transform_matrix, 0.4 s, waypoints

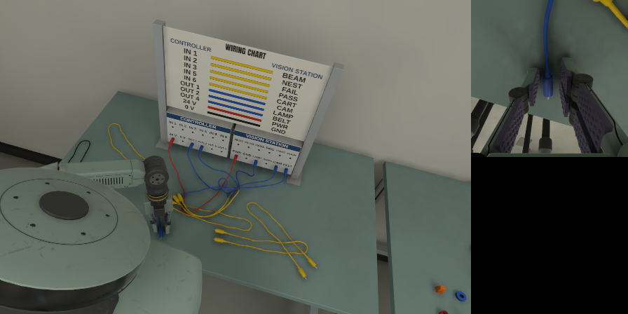R 482 32 22, -15 -8 -99, 45 -89 0, 24. Base. Camera -32 -233 1041, 66 8 -75, 24 -96 12
matrix: 0.881 0.448 -0.150 0.482 0.441 -0.894 -0.079 0.032 -0.169 0.003 -0.986 0.022; gripper: 0.024
base: 0.000 0.000 0.000

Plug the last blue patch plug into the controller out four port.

matrix: 0.882 0.449 -0.145 0.482 0.442 -0.894 -0.079 0.032 -0.164 0.005 -0.986 0.019; gripper: 0.000
